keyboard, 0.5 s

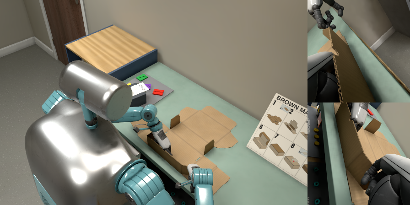R 157 1100 701, 0 100 0, 1 0 100, 27, tips 16 18 106, 16 76 108, 6 44 74. L 38 1147 894, -1 100 2, -70 -2 72, 27, tips 16 -17 106, 16 -74 107, 6 -44 74. Base. Camera 1146, 0 67 74, 100 0 0

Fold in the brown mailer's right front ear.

R> d1 w45 e19 L> z6 index 0 -3 1
